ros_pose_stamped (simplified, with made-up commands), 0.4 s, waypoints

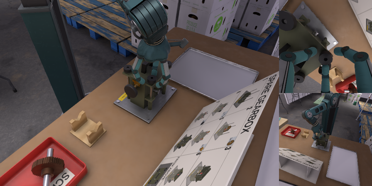R 256 -431 161, 0 0 -100, -48 -88 0, 45, tips 0 -31 153, 27 15 153, -27 15 153. Base. Camera 120 -893 571, 14 69 -70, 98 -19 1
pose: {position: {x: 0.2559, y: -0.4308, z: 0.1614}, orientation: {x: 0.969, y: -0.246, z: 0.000, w: 0.002}}
gripper: {position: 0.0452}
thumb: {thumb_x: 0.0000, thumb_y: -0.0311, thumb_z: 0.1525}
index: {index_x: 0.0266, index_y: 0.0154, index_z: 0.1527}
middle: {middle_x: -0.0267, middle_y: 0.0154, middle_z: 0.1529}
base: {forward: 0.0000, left: 0.0000, turn_left: 0.000}

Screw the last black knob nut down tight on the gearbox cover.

pose: {position: {x: 0.2564, y: -0.4310, z: 0.1625}, orientation: {x: 0.982, y: -0.190, z: 0.000, w: 0.002}}
gripper: {position: 0.0450}
index: {index_x: 0.0269, index_y: 0.0156, index_z: 0.1528}
middle: {middle_x: -0.0266, middle_y: 0.0158, middle_z: 0.1530}
base: {forward: 0.0002, left: 0.0000, turn_left: 0.000}
